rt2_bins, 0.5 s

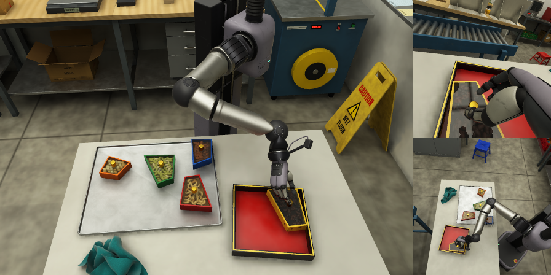R 504 -409 85, 53 11 -84, 21 -98 1, 16, tips 13 20 105, 13 60 106, 5 37 62, -9 34 55. Base. Camera 660 -978 894, -45 52 -72, 76 65 0

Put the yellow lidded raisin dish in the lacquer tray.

0 128 127 123 128 130 126 175 128 128 128 128 128 128 128 128 128 128 128 128 128 128 128
